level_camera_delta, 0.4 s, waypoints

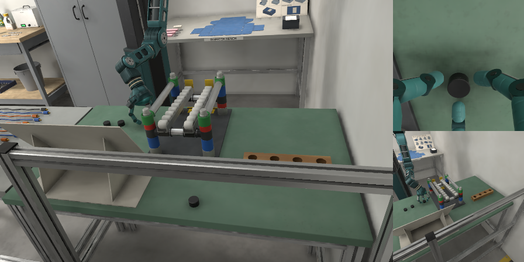R -290 638 1114, 0 100 1, -66 0 75, 45, tips 0 -31 152, 27 15 152, -27 15 152. Base. Camera 664, -6 54 84, 99 11 0

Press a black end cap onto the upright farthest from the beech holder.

R500509500500500500487t500507500i493497500m507497500 B500500500
